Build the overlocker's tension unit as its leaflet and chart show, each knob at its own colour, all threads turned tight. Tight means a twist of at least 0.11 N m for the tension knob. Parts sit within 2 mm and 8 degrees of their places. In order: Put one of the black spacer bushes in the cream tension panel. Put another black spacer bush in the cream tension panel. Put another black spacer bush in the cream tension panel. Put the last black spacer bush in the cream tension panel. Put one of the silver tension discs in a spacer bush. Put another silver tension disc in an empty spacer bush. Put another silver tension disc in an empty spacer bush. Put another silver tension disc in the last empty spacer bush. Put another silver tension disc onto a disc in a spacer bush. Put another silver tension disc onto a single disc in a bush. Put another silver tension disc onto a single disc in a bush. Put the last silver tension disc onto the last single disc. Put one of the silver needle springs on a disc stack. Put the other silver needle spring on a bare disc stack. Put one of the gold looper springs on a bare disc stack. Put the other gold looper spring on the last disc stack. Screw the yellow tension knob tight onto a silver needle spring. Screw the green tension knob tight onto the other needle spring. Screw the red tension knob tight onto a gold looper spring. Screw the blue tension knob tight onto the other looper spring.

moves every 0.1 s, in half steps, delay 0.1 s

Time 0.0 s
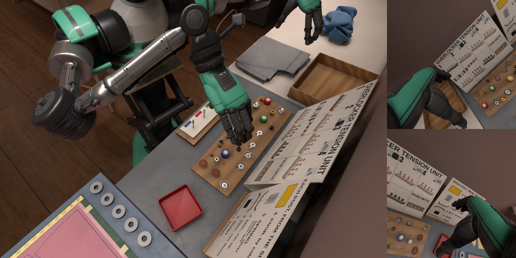C555 R518602328499600500563501422096t515488623i521606624m504606625r487607622l472604602e429590324 L576599411500600500437499578096t515512623i521394624m504394625r487393622l472396602e563606494

hold
B499498501
B496492504
L497498499 B491483509
B486475513
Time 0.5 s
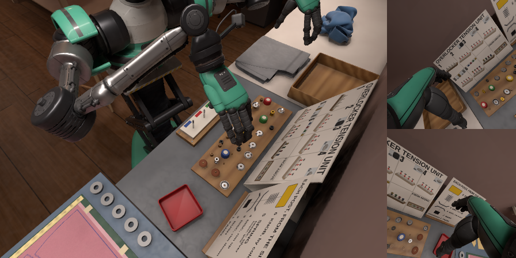C555 R517603329499600500564501423096t515488623i521606624m504606625r487607622l472604602e427590323 L573600412499600500436499577096t515512623i521394624m504394625r487393622l472396602e558606495

B483468516
B480462519
B478457522
B477454524
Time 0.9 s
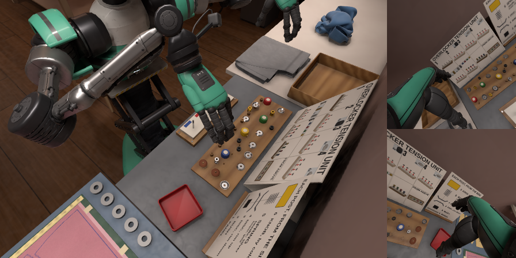C555 R503602329499600500569501427096t515488623i521606624m504606625r487607622l472604602e416590318 L554599416499600500432499573096t515512623i521394624m504394625r487393622l472396602e537606498

R497498499 B476453525
B476453524
B476454523
B478458521
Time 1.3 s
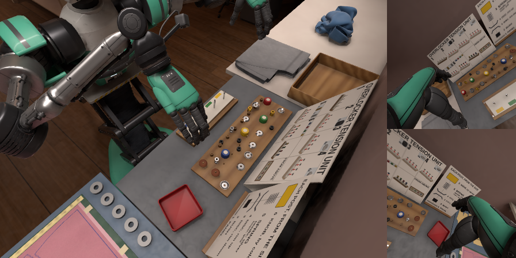C555 R490602329499600500573501432096t515488623i521606624m504606625r487607622l472604602e402590311 L535599419500600500427500568096t515512623i521394624m504394625r487393622l472396602e511606499

B481463519
B484469516
B487477512
B492485508
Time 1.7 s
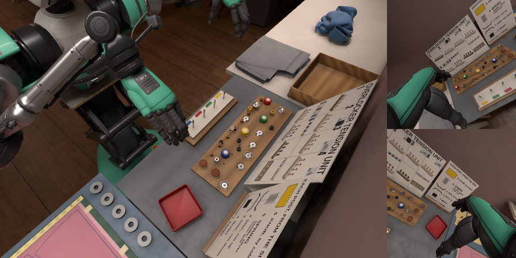C555 R480602328499600500576501435096t515488623i521606624m504606625r487607622l472604602e394590306 L520599420500600500424500565096t515512623i521394624m504394625r487393622l472396602e493606499

hold
hold
hold
hold
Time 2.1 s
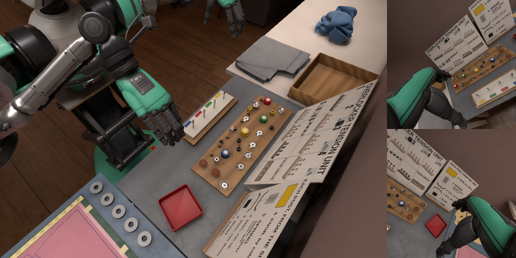C555 R480602328499600500577501436096t515488623i521606624m504606625r487607622l472604602e393590306 L520600420499600500423499564096t515512623i521394624m504394625r487393622l472396602e491606499

hold
hold
hold
hold
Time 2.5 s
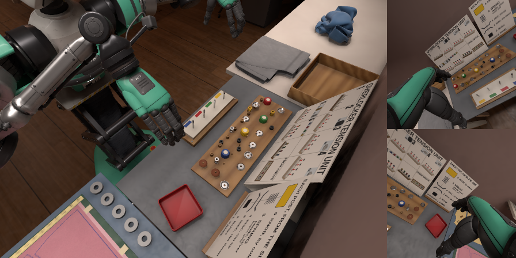C555 R479602328499600500577501436096t515488623i521606624m504606625r487607622l472604602e393590306 L519599420500600500423499564096t515512623i521394624m504394625r487393622l472396602e491606499

hold
Li499500500m500505500r500501500
Li497500500m500529496r500518501l500505503
Li496500500m501553477r501547490l503533506
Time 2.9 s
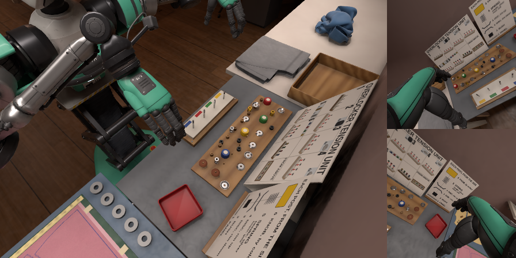C555 R479602328499600500577501436096t515488623i521606624m504606625r487607622l472604602e393590306 L520599420499600500423499564096t515512623i520394624m504404625r487398622l472397603e491606499

Li495500500m502552460r502562461l507560489
Lm502530456r502543450l507556460
Lr501516458l502528455
Lm500501489r501502481
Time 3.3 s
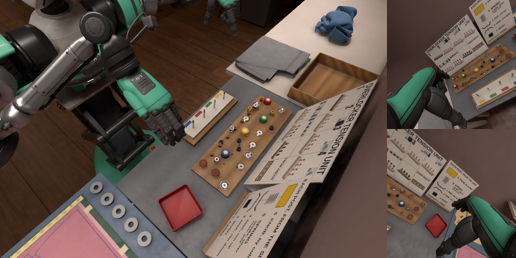C555 R479602328499600500577501436096t515488623i521606624m504606625r487607622l472604602e393590306 L520599420499600500423499564072t515512623i515395624m506456576r490459570l478462566e491606499

Lm500501497l501500492
Lr500500498l501500498
Lr500500499l501500498
Ll500499497
Ll500500498
hold
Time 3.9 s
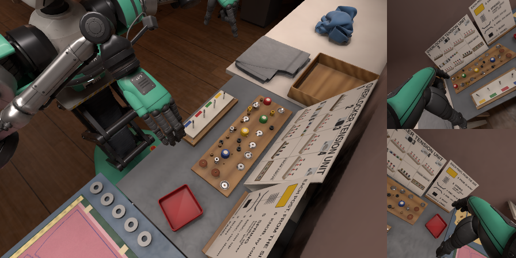C555 R479602328499600500577501436096t515488623i521606624m504606625r487607622l472604602e393590306 L520599420499600500423499564072t515512623i515395624m506457575r490460566l479461560e491606499

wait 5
R477500486 L518504486500496500500t500498501i500506502e503482501
R451500470 L540510471498490501500t500493502i500513502e510478492
R427500454 L554524459496484501500t500488501i500516501e519502473
R413498445 L564542450496482500500t500487501i500511500
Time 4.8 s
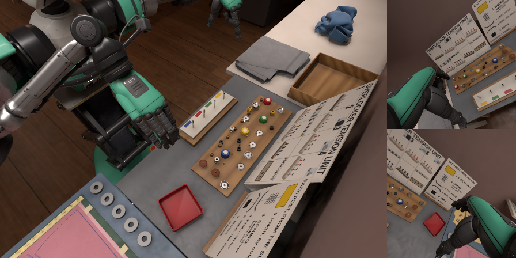C555 R473602324499600500577501436096t515488623i521606624m504606625r487607622l472604602e383592302 L525601416499600500420499561062t515508624i515405626m506457575r490460566l479461560e493604496

R405500441 L565558448496482500500i500509500
R405498441 L565564452496480500500i500512500
R406498443 L560568456496480501500t500496499i500511500
R406498443 L556572458497480499500t500492499i500511499
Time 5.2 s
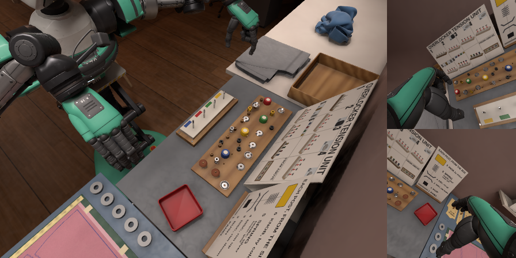C555 R453602311500600500577500436096t515488623i521606624m504606625r487607622l472604602e361595298 L539613406498600497413500549043t515496625i515420626m506457575r490460566l479461560e497611487

R406500443 L556576458497480499500t500491500i500511500
R411498445 L554578459496480500500t500491500i500505500
R428498456 L553578459496480500500t500490500i500505500
R449498469 L553578461497480499500t500490500
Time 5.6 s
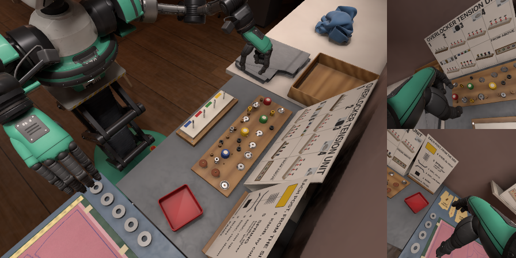C555 R432602298500600500577501436096t515488623i521606624m504606625r487607622l472604602e339595302 L552631396498600494406500534026t515484625i515430625m506457574r490460566l479461560e498618478

R474500483 L555580460497480499500t500489500
L555580460496480500500t500492498i501511498m500500499r500500499l500500499
R500500500 L555578460496480500500t500498500i500501500m500499500r500500499
L553574461496480500500t500496499i500502499
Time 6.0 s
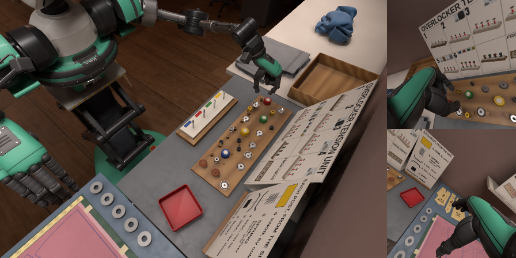C555 R428602296499600500577501436096t515488623i521606624m504606625r487607622l472604602e335594303 L562646388498600492403500522012t515474624i516437625m506457574r490460566l478461560e499624467

L546564464497484499500t500500501i499495501r500500501l501500500
L536552471497486499500r500500501
L524534479497490499500
L515518490
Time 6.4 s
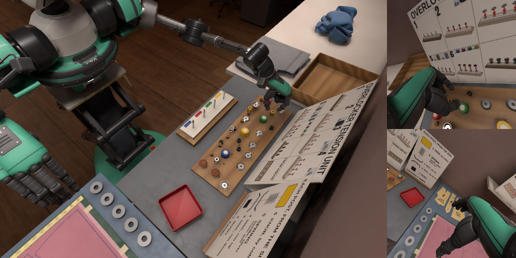C555 R428602296499600500577501436096t515488623i521606624m504606625r487607622l472604602e335594303 L572659381498599490401499511014t515474625i515433625m506456574r490460566l479461559e498627457

L507508495499498498500
hold
hold
hold
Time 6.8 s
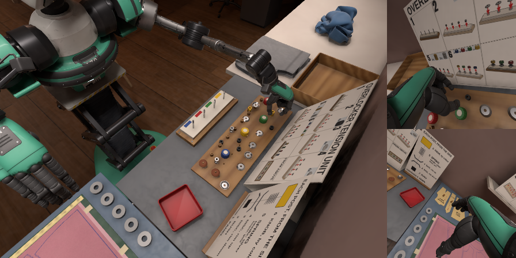C555 R428602296499600500577501436096t515488623i521606624m504606625r487607622l472604602e335594303 L573660380499599490400500510014t515474625i515433625m506456574r490460566l479461559e498627456

L501520491
L500540483
L499554481
L500556485500498500500
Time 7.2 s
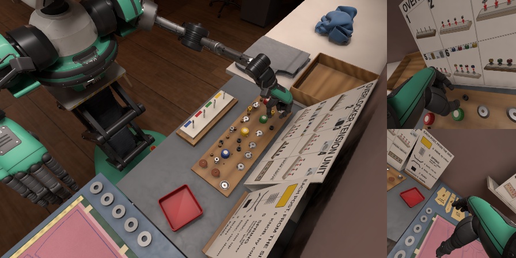C555 R428602296499600500577501436096t515488623i521606624m504606625r487607622l472604602e335594303 L573668377499599490400500510014t515474625i515433625m506456574r490460566l479461559e497629453

L499546492
L499528498
L500512500
hold
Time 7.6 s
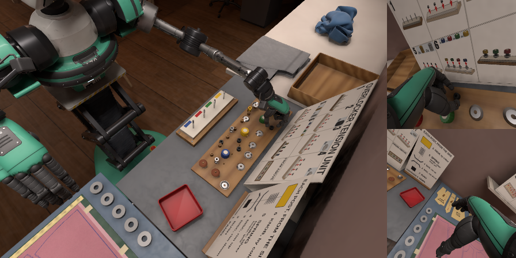C555 R428602296499600500577501436096t515488623i521606624m504606625r487607622l472604602e335594303 L573674376499599490400500509014t515474625i515433625m506456574r490460566l479461559e496631451

hold
L500500500
L500502500
L500506500
L500506500
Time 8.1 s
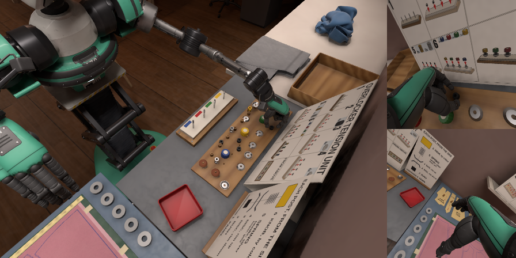C555 R428602296499600500577501436096t515488623i521606624m504606625r487607622l472604602e335594303 L573675376499599490400500509014t515474625i515433625m506456574r490460566l479461559e496632451

L500506500
L500506500
L498506501
L500500500
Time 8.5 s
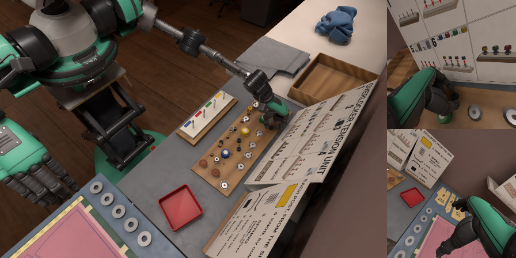C555 R428602296499600500577501436096t515488623i521606624m504606625r487607622l472604602e335594303 L573676376499599490400500509014t515474625i515433625m506456574r490460566l479461559e496632451

hold
L500500500
Lt500500499
hold
hold
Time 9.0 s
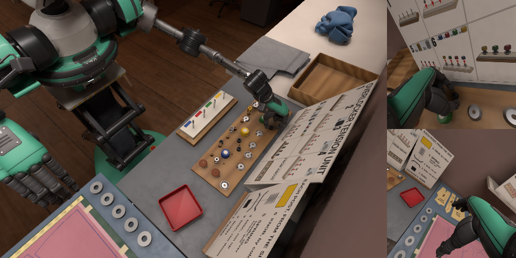C555 R428602296499600500577501436096t515488623i521606624m504606625r487607622l472604602e335594303 L573676376499599490400500509014t515474624i515433625m506456574r490460566l479461559e496632451

L497498499
L497498497t500499501i500503500
Lt500497501i500505500
L499498498t500496500i500505500
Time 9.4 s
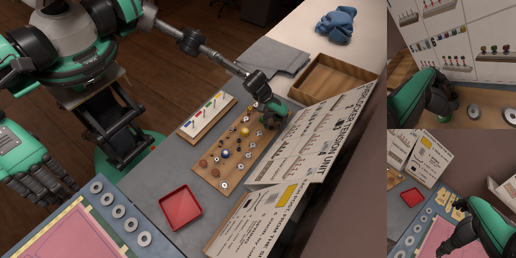C555 R428602296499600500577501436096t515488623i521606624m504606625r487607622l472604602e335594303 L572676376499599490400500509012t515473625i515435626m506456574r490460566l479461559e496632451

Lt500494500i501506500
Lt500495500i501506500
Lt500496500i501506500
Lt500499499i500502499
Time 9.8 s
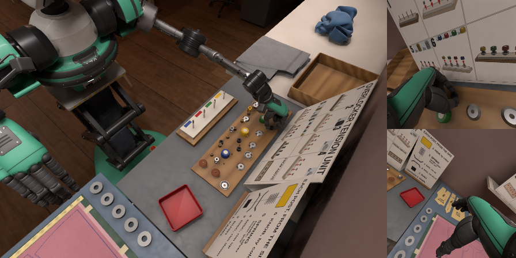C555 R428602296499600500577501436096t515488623i521606624m504606625r487607622l472604602e335594303 L572676376499599490400500509005t515468625i516441626m506456574r490460566l479461559e496632451

Lt500495498i500505498m500501499r500500499
Lt501490497i501509497m500500497r500500497l500500498
Lt501489497i502509497
Li502509497m500500497r500500497l501500497
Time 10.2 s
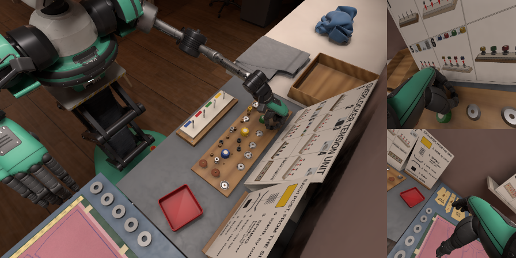C555 R428602296499600500577501436096t515488623i521606624m504606625r487607622l472604602e335594303 L572676376499599490400500509003t515467624i516442625m506456572r490460564l479461558e496632451

Lm500500497r500500497
Li501509497m500500497r500500497l501499497
Lm500500497r500500497
hold
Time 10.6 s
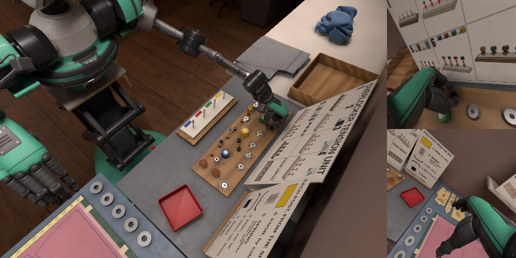C555 R428602296499600500577501436096t515488623i521606624m504606625r487607622l472604602e335594303 L572676376499599490400500509003t515467624i516442625m506456568r490460560l479460554e496632451

L500496500m500500497r500499497l500500498
L498480501
L495460504500502500500
L481444516500506500500m500500497r499499498l500499498
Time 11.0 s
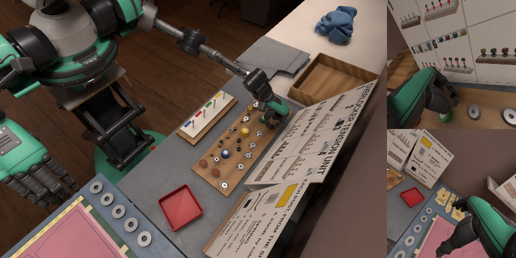C555 R428602296499600501577501436096t515488623i521606624m504606625r487607622l472604602e335594303 L572672376499599490400500510003t515467624i516442625m506456566r490459558l479460553e496631452

L463436530500510500500
L443444545500512500500
L430454556500512500500m500499499r500498499l500499499
L423466561501512502500
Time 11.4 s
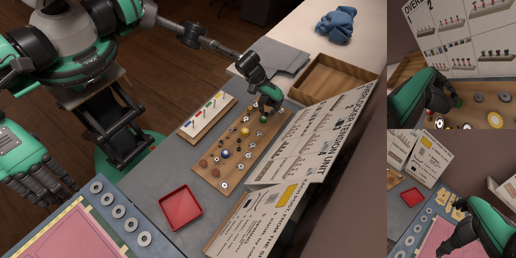C555 R428602296499600501577501436096t515488623i521606624m504606625r487607622l472604602e335594303 L559659386500599489402501518003t515467624i516442625m506455563r490458556l478458551e496631467

L421472562501514502500e485478597
L420480563501514502500e480468601
L420484563501514504500e476456600
L420490563501512504500
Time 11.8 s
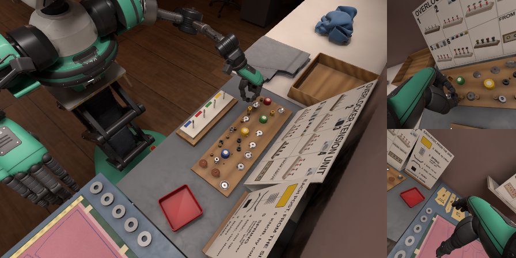C555 R428602296499600501577501436096t515488623i521606624m504606625r487607622l472604602e335594303 L544656398499599490404501526004t515467624i516442625m507455563r490457556l478458550e491624489

L421494562499512503500
L430498552499512503500
L445498540501510502500
L464500523
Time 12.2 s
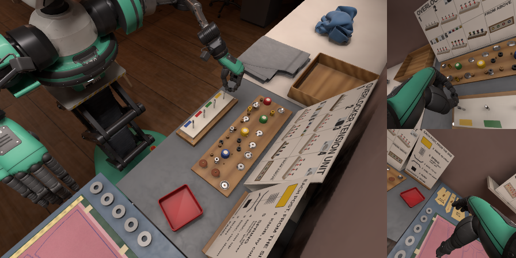C555 R428602296499600501577501436096t515488623i521606624m504606625r487607622l472604602e335594303 L529655410498599490406501534004t515467624i516442625m507455563r490457556l478458550e486603506

L481500512501502504500
hold
hold
hold
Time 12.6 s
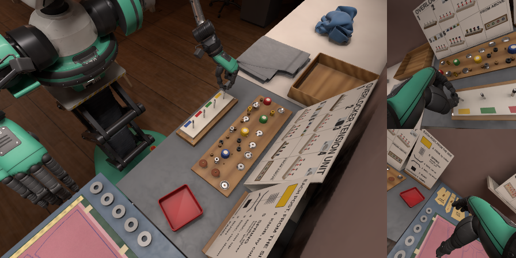C555 R428602296499600501577501436096t515488623i521606624m504606625r487607622l472604602e335594303 L527655411496599490406500534004t515467624i516442625m507455563r490457556l478458550e485597507

hold
hold
L500502500
L500508500
L501510502
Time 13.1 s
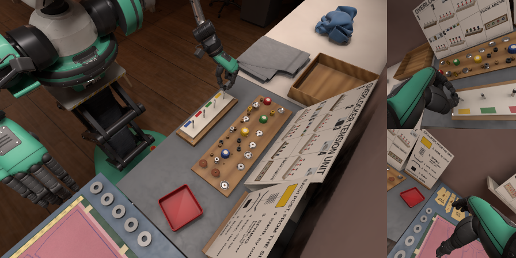C555 R428602296499600500577501436096t515488623i521606624m504606625r487607622l472604602e335594303 L527655411496599490406500534004t515467624i516442625m507455563r490457556l478458550e485597507

L503510501
L501508502
L500508500
L500506500
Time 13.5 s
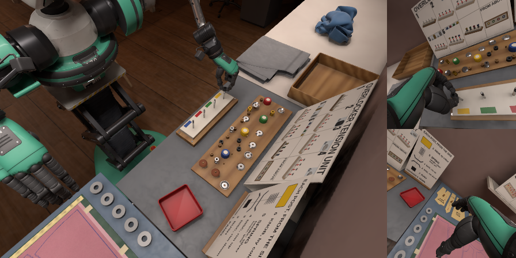C555 R428602296499600500577501436096t515488623i521606624m504606625r487607622l472604602e335594303 L528658411496599490406500534004t515467624i516442625m507455563r490457556l478458550e485598507

L500508500
L501510502
L500512500
L500510500
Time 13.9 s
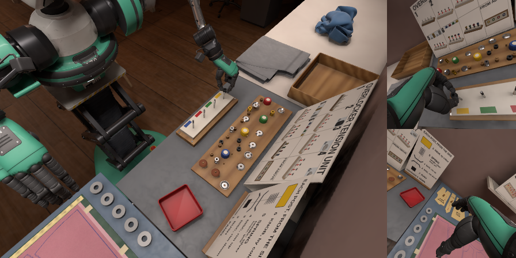C555 R428602296499600500577501436096t515488623i521606624m504606625r487607622l472604602e335594303 L528660411496599490406500534004t515467624i516442625m507455563r490457556l478458550e485599507

L498510501
L500510500
L500512500
L500512500
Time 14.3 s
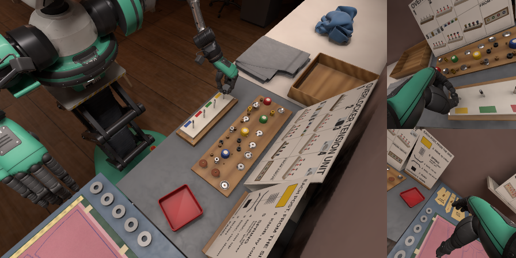C555 R428602296499600500577501436096t515488623i521606624m504606625r487607622l472604602e335594303 L528662411496599490406500534004t515467624i516442625m507455563r490457556l478458550e485601507

L500510500
L500510500
L500512500
L500512500
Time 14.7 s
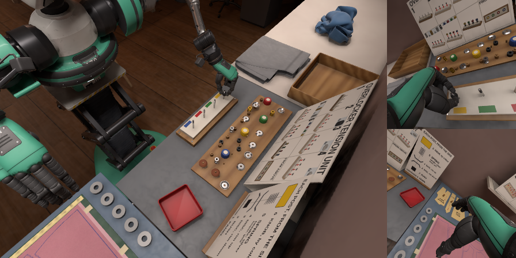C555 R428602296499600500577501436096t515488623i521606624m504606625r487607622l472604602e335594303 L528665411496599490406500534004t515467624i516442625m507455563r490457556l478458550e485603507

L500510500
L500510500
L498512501
L498512501
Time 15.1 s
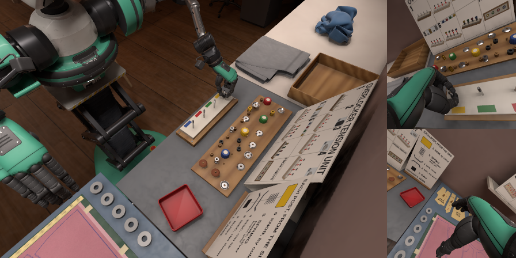C555 R428602296499600500577501436096t515488623i521606624m504606625r487607622l472604602e335594303 L528667411496599490406500534004t515467624i516442625m507455563r490457556l478458550e485604507

L500510500
L500510500t502490497
L500508500
L500504500
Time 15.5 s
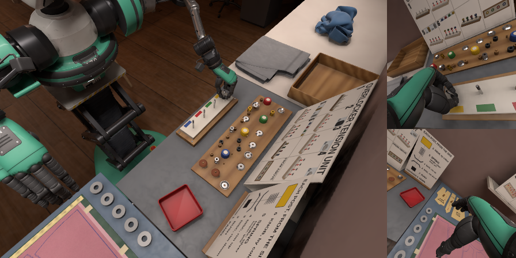C555 R428602296499600500577501436096t515488623i521606624m504606625r487607622l472604602e335594303 L528669411496599490406500534004t516467624i516442625m507455563r490457556l478458550e485606506

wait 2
L500500500t501494498i501506498
Lt500499500i500501500
Lt500501500i500499500
L500498500t500501500i500499500
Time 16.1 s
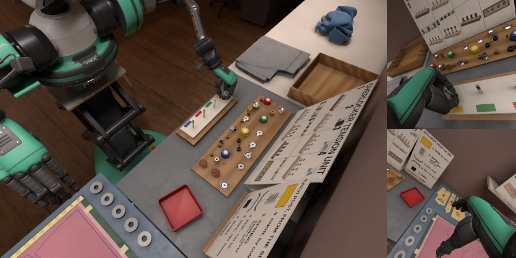C555 R428602296499600500577501436096t515488623i521606624m504606625r487607622l472604602e335594303 L528670411496599490406500534005t516468624i516441626m507455563r490457556l478458550e485606506

L500496500t500502500i500498500
L500490500t500502500i499498500
L500472500t500505500i499493500m500500502r500501502l500501501
L501454497500502500500m500502506r500503503l501502505
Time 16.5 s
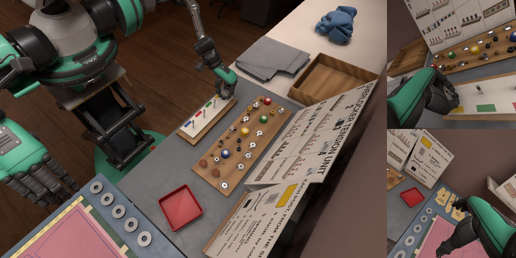C555 R428602296499600500577501436096t515488623i521606624m504606625r487607622l472604602e335594303 L528667411496599490406500534010t516471624i516438626m507455563r490457556l478458551e485604507

L505440481t500502500m500501504r500502506l500501504
L512438461500504500500m500501507r500501504l501502504
L521460433500508500500l500501504
L525488408500510500500m500500505r500500502l501501504
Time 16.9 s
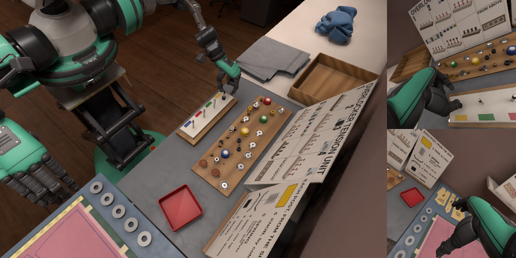C555 R428602296499600500577501436096t515488623i521606624m504606625r487607622l472604602e335594303 L530656403496599490407500538014t516473624i515433626m507457571r490460561l478461556e487617500

L525506395500512500500r500500502
L525512395499512498500m500500502r500500502
L525514397499510498500r500500502l500500501
L527516401499510498500r500500502
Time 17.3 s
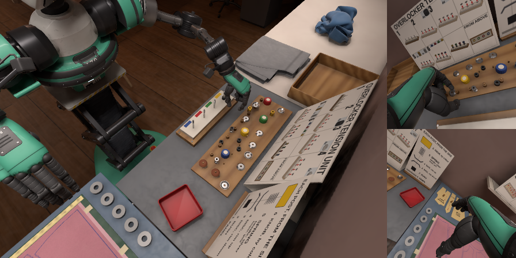C555 R428602296499600500577501436096t515488623i521606624m504606625r487607622l472604602e335594303 L536657381494599491411499546013t516473624i515433626m507457574r490460564l479461559e493632476

L523516413499508498500r500500502
L518514432499506498500
L512508456
L507506475499502498500
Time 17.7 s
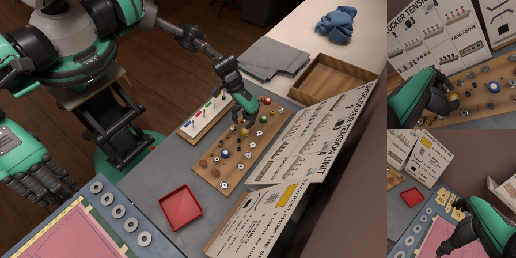C555 R428602296499600500577501436096t515488623i521606624m504606625r487607622l472604602e335594303 L540660365494599492414499550013t516473624i515433626m507457574r490460566l479461560e494634460

L504502490
hold
hold
hold
L496528495
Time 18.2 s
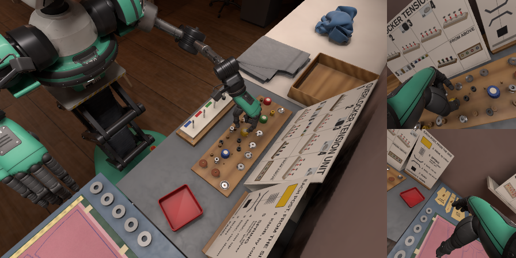C555 R428602296499600500577501436096t515488623i521606624m504606625r487607622l472604602e335594303 L540660364495599491414500551013t516473624i515433626m507457574r490460566l479461560e494634459

L493554488e491514499
L493566488e489516500
L496560491
L498544494
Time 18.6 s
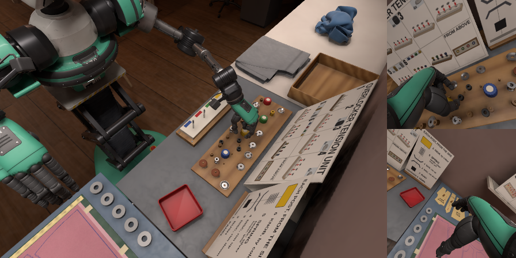C555 R428602296499600501577501436096t515488623i521606624m504606625r487607622l472604602e335594303 L539671362494599491414499551013t516473624i515433626m507457574r490460566l479461560e492637458

L499522498
L498508501
hold
hold
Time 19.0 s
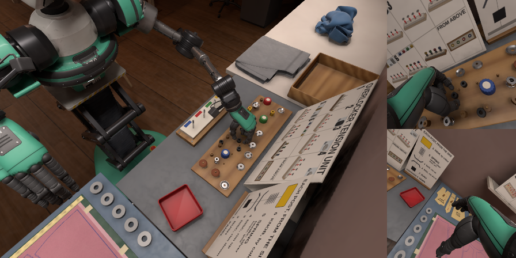C555 R428602296499600500577501436096t515488623i521606624m504606625r487607622l472604602e335594303 L539676361495599491414500551013t516473624i515433626m507457574r490460566l479461560e491638458

Lt499498500i500504500
Lt499495500i500506500
Li500506500
Lt500496500i501507500
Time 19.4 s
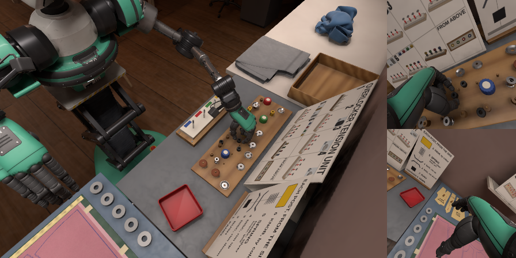C555 R428602296499600500577501436096t515488623i521606624m504606625r487607622l472604602e335594303 L539676361495599491414500551007t515469624i515438626m507457574r490460566l479461560e491638458

Lt500496500i501507500
Lt501500500i500504499
Lt501495499i501505498m500500499
Lt501490497i501508496m500500497r500500497l501499498
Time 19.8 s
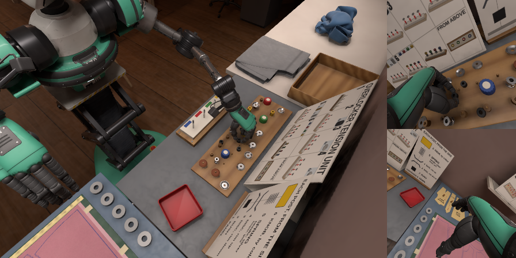C555 R428602296499600500577501436096t515488623i521606624m504606625r487607622l472604602e335594303 L539676361495599491414500551005t515469625i516442626m507457574r490460566l479461560e492638458

Lt501488497i502509497
L500500500i501510497m500500497r500500497l501500497
Lm500500497r500500497l501500497
Lt501492497i501509497m500500497
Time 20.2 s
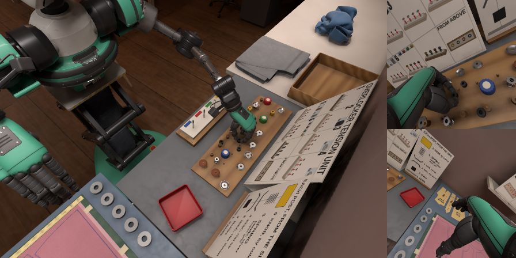C555 R428602296499600500577501436096t515488623i521606624m504606625r487607622l472604602e335594303 L539676361495599491414500551003t514467624i516442626m507456570r490460562l479461556e491638458

Lt502495498i501505498m500500497r500500497l500500498
Lt502496499i501504499m500500497r500499498l500499498
Lt502495499
L500496500t501495499l500499500
